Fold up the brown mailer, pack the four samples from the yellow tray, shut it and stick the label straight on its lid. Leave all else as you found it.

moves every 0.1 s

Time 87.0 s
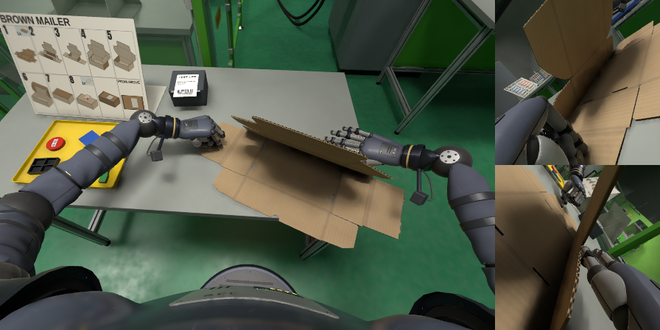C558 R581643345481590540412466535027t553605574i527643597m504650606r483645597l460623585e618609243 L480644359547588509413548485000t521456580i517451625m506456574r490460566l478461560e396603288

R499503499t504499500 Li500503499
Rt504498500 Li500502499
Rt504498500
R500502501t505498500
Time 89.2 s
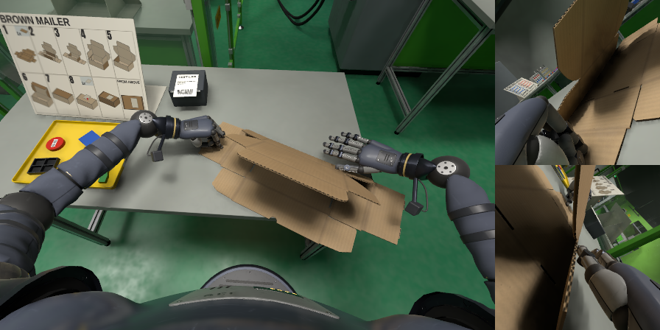C558 R580644342485588545412468534029t556603574i527643597m504650606r483645597l460623585e618610237 L480644359547588509413548485000t521456580i517452624m506456574r490460566l478461560e396603288

hold
Rt503498500
Rt505497500 Li500504499
hold
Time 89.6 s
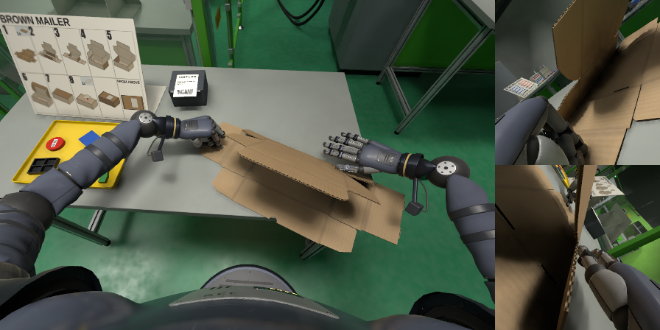C558 R580645342485588545412468534028t555603574i527643597m504650606r483645597l460623585e618610237 L480644359547588509413548485000t521456580i517452625m506456574r490460566l478461560e396603288

Rt509496500
Li501504499
Rt502499500 Li500503499
Rt499501501
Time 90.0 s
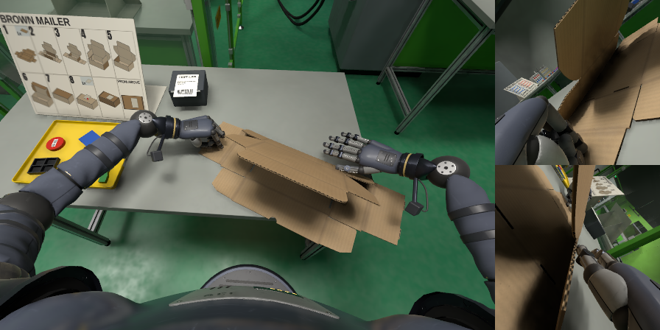C558 R580644342485588545412468534029t557603574i527643597m504650606r483645597l460623585e618610238 L480644359547588509413548485000t521456580i517450625m506456574r490460566l478461560e396603288

Rt498501501 Li501505498
Rt497501501
Rt497501500
Rt499500500
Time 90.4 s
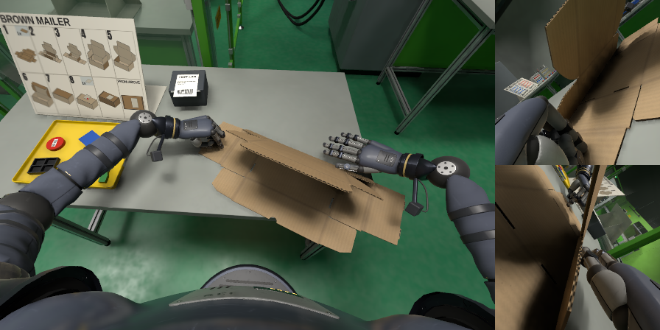C558 R580645342485588545412468534027t551605574i527643597m504650606r483645597l460623585e618610238 L480644359547588509413548485000t521456580i517450625m506456574r490460566l478461560e396603288

Rt499500500
Li501507497
hold
Rt501500500 Li501508497
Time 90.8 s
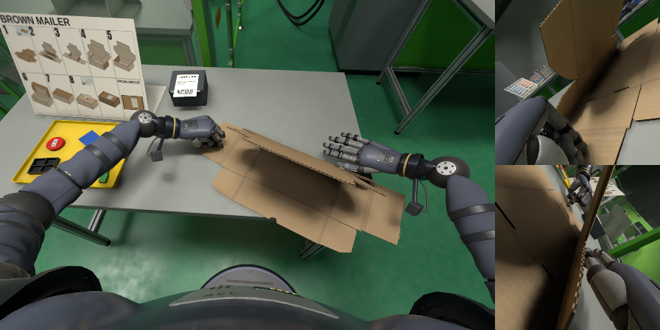C558 R580645342485588545411468534026t549605574i527643597m504650606r483645597l460623585e618610238 L480644359547588509413548485000t521456580i517450625m506456574r490460566l478461560e396603288

hold
Li501509497
hold
hold
Li502509497
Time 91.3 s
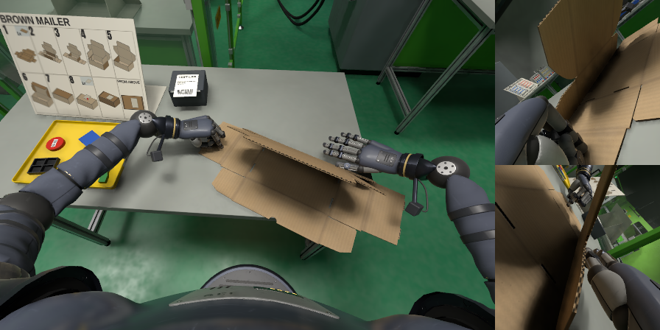C558 R580645342485588545411468534026t549606574i527643597m504650606r483645597l460623585e618610238 L480644359547588509413548485000t521456580i517451625m506456574r490460566l478461560e396603288

Li502510496
hold
hold
Li501510496
hold
Li502511496
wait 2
